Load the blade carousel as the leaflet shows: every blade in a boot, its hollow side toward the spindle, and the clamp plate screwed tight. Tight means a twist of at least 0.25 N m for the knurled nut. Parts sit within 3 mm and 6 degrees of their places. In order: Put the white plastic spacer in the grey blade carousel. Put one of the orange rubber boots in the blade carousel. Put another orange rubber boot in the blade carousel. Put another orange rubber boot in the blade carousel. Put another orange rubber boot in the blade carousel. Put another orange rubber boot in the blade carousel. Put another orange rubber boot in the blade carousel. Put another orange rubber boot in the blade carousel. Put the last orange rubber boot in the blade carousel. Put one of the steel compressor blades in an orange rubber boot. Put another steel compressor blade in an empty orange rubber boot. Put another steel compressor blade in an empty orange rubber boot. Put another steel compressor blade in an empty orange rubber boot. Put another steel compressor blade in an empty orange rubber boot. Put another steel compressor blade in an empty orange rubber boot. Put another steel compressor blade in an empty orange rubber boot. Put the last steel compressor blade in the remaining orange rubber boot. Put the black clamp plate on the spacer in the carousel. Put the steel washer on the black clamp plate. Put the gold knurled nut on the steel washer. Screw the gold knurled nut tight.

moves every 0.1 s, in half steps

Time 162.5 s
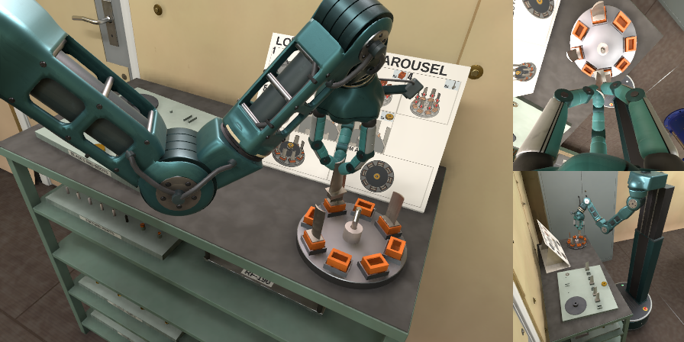C536 R537588369503600504460505408000t500493651i511506652m495503651e479574344

R566540438493510505500t501520487i467482473
R552546450493508505500t501520487i467483473
R541548459493508505500t501520487i467483473
R532544470496506504500t501520487i467483473
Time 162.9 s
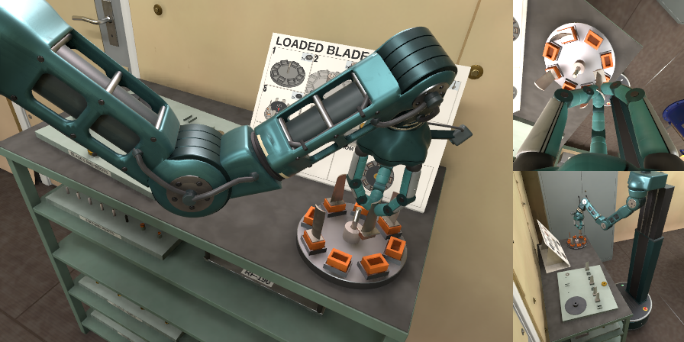C536 R549597357498600499454498411000t500493651i511506652m495503651e483570339

R524536479497504503500t501520487i467483473
R513520488t501520487i467483473
R504506496t502520487i467483473
Rt502520487i467483473
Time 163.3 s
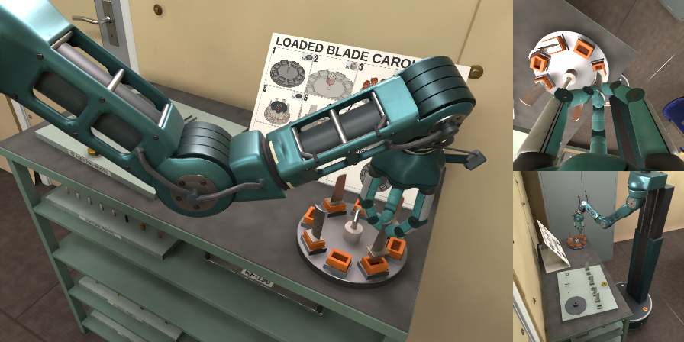C536 R552602353496600498452496412000t500493651i511506652m495503651e485569338

Rt502520487i467483473
Rt502520487i467483473
Rt502520487i466483473
R499502501t502520488i466483473
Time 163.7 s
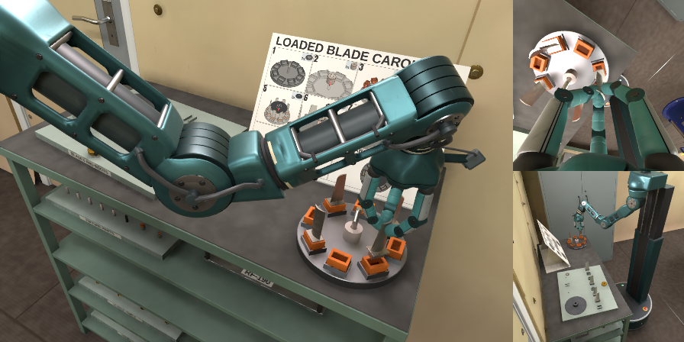C536 R552602353497600498452496412000t500493651i511506652m495503651e485569338

R500506503500502497500t502520488i466483473
R501510501t502520488i466483473
R501512501500502497500t502520487i466483472
R501512501t502520487i466483472
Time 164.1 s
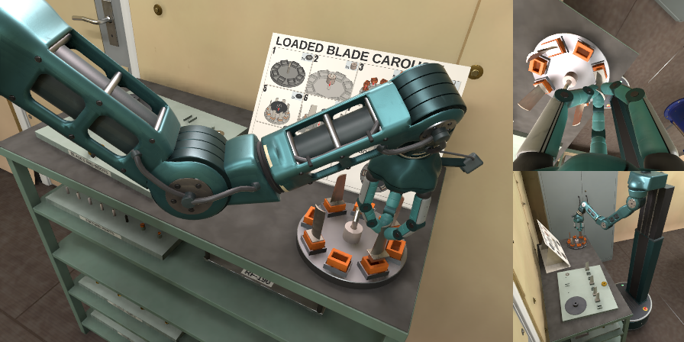C536 R552605354498600498451497413000t500493651i511506652m495503651e483570338

R499510501499500499500t502520487i466483472
R500510500t502520487i466484472
R500510500t502520487i466484472
R499512499t502520487i466484472
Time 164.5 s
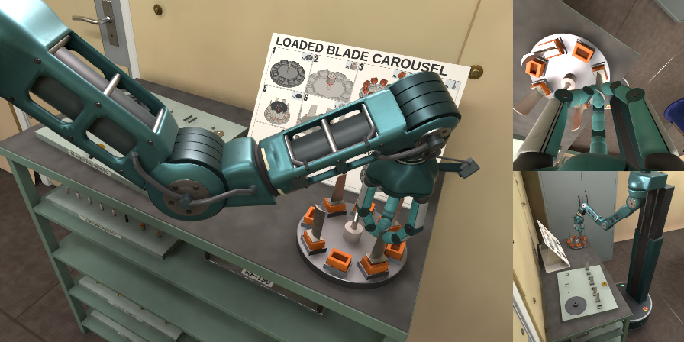C536 R552607354499600497451497413000t500493651i511506652m495503651e483571339

R499512499t502520487i466484472
R500510500t502520487i466484472
R500506500t502520488i466484472
Rt502520488i466484472
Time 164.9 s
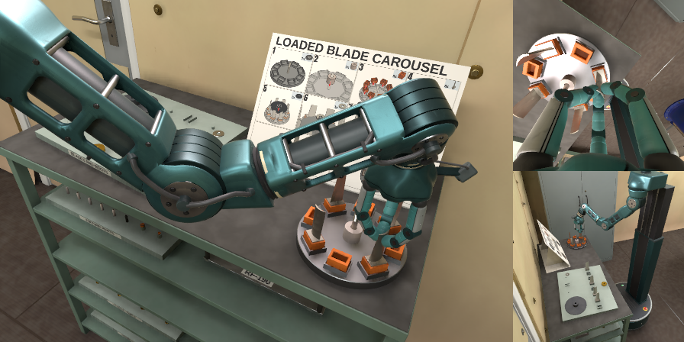C536 R552608354499600497451497413000t500493651i511506652m495503651e482572339

Rt502520488i466484472
Rt502520488i465484472
R501500501t502520488i465484472
Rt502519488i465484472
Rt502520488i465484472
Rt502520488i465484472
Rt502520488i465484472
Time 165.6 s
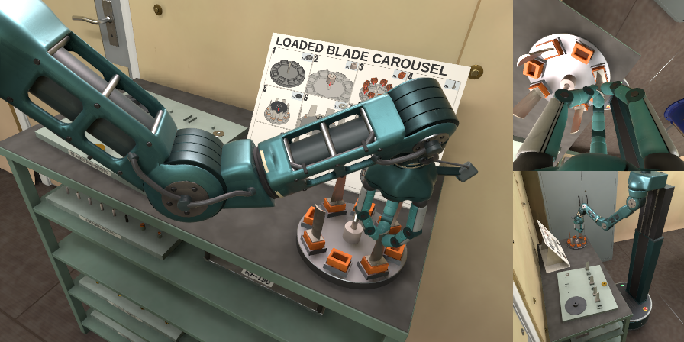C536 R552608354499600497451497413000t500493652i511506652m495503651e482571339

R500500500t502519488i465484472
Rt502519488i465485472
Rt502519488i465485472
Rt502519488i465485472
Rt501512493i477490485m518490487
R500502500t500502499i496498498m503498498
R499504499t500499500i501500500m499500500
